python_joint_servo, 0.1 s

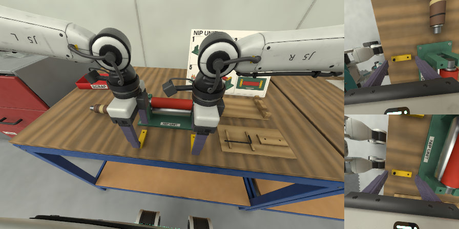R joints 111 23 -99 110 -72 83 -4, 370 -49 46, 0 0 -100, 100 -1 0, 90. L joints 126 37 -116 118 -65 75 161, 374 140 48, 0 0 -100, 100 -1 0, 89. Torso joints 206. Base. Head 6 46. Camera 150 8 376, 69 7 -72, 10 -100 0
right.servo_j([1.943, 0.400, -1.722, 1.926, -1.248, 1.457, -0.075])
right.gripper.move(0.090)
left.servo_j([2.203, 0.637, -2.028, 2.059, -1.140, 1.309, 2.806])
left.gripper.move(0.089)
torso.move(0.206)
base.move(0.000, 0.000, 0.000)
head.move(0.098, 0.798)

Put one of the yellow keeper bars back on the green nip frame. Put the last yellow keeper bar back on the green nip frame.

right.servo_j([1.921, 0.399, -1.739, 1.936, -1.276, 1.436, -0.067])
left.servo_j([2.181, 0.642, -2.047, 2.078, -1.174, 1.282, 2.820])
